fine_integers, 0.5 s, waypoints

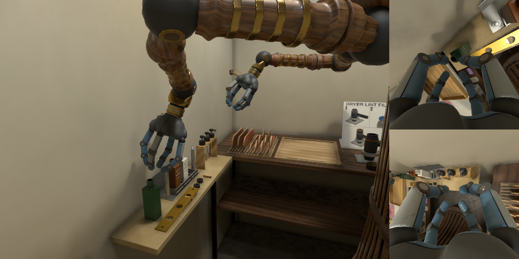R 589 -373 300, 46 42 -79, -58 -53 -62, 42, tips 0 -31 178, 31 0 179, 0 31 179, -31 0 179. L 680 243 199, 27 32 -91, 14 -95 -29, 43, tips 0 31 179, 31 0 179, 0 -31 179, -31 0 178. Base. Camera 201 961 552, 40 -88 -27, -91 -41 -4
58854,-37335,30028,-22967,10134,-3488,4243,0,-3116,17849,3105,-11,17876,2,3087,17862,-3083,-12,17879,68015,24299,19865,-27899,-1328,-4166,4258,0,3106,17877,3106,12,17878,15,-3112,17889,-3094,5,17848,0,0,0

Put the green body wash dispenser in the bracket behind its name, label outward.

58878,-37321,30021,-22978,10133,-3495,4272,0,-3057,17835,3121,-10,17899,2,3152,17885,-3119,-11,17893,69321,25979,15589,-27896,-1300,-4139,4218,0,3033,17877,3122,12,17921,15,-3118,17885,-3066,4,17859,7,3,-1
